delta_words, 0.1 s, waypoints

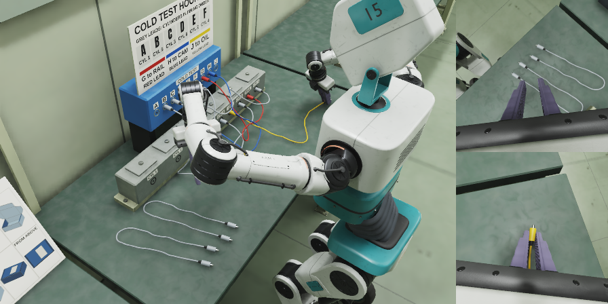R 448 1085 1516, 38 89 24, 55 -1 -84, 13. L -58 903 861, 13 93 -35, -94 0 -34, 27. Base. Camera 1103, 1 68 73, 100 -1 0

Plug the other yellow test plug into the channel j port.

R left 5 up 31 near 3 tipaway 0 close 13 L right 0 tipaway 0 B500500500
